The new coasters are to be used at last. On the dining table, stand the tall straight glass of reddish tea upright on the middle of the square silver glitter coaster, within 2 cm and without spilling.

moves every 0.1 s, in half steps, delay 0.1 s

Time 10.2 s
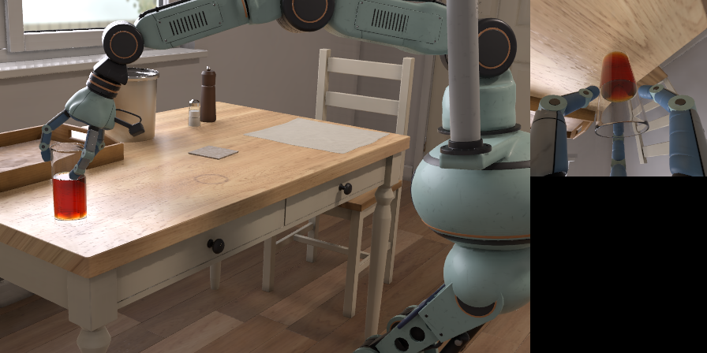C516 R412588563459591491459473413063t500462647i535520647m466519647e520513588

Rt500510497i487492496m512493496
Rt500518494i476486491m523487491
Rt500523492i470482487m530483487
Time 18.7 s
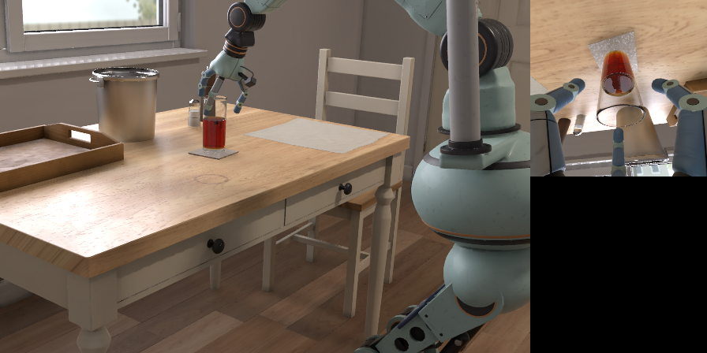C516 R471581704469593522407476471108t500438647i554531647m446531647e550475649

R507400495t500495500i502501500m498501500
R516404490t500486500i511506500m489506500
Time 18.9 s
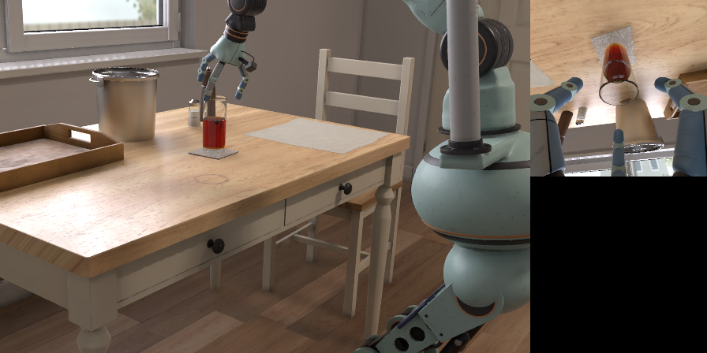C516 R471570704469592522407476471115t500434647i557533647m443533647e553470647

R525412482t500495500i502501500m498501500
R525434482t500493500i510506499m490506499
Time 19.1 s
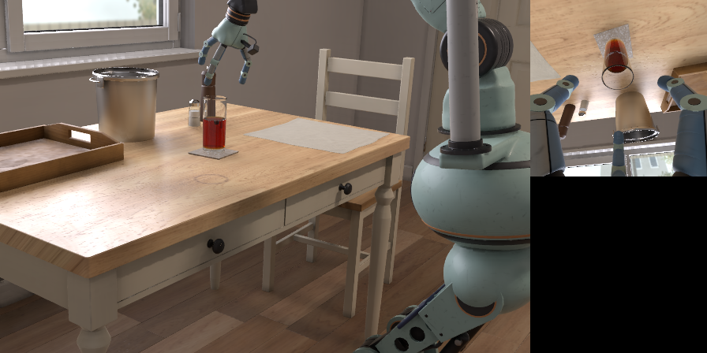C516 R473560703469592522408475471126t500428647i561535647m439535647e556465644

R520456485t500494499
R509480492m494504500
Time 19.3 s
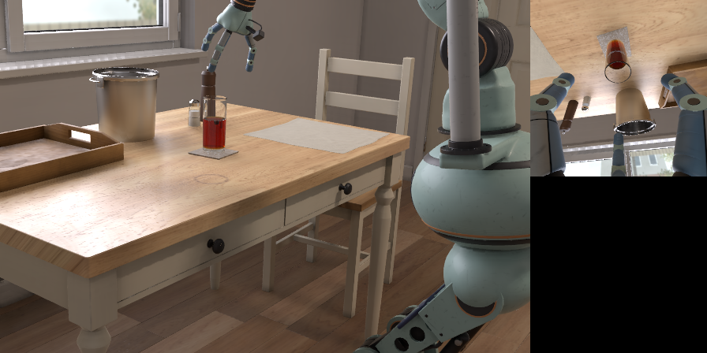C516 R476551701469592522408475471139t500422647i567539647m433539647e562459640

R503494497t500497500i502501500
R500500500
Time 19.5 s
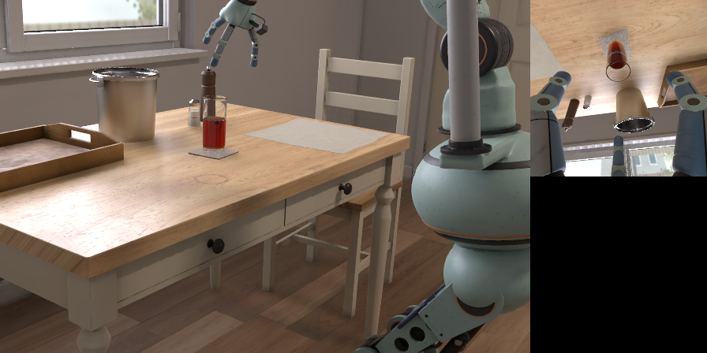C516 R477549700469592522407475471142t500418646i571541646m429541646e562459640

hold
hold
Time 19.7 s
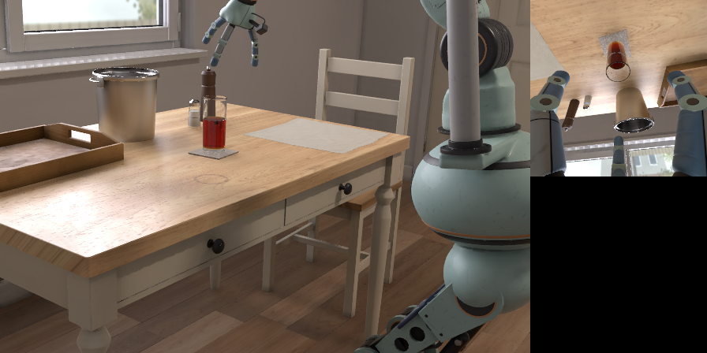C516 R477549700469593522407476471142t500418647i571541646m429541647e562459640

hold
hold
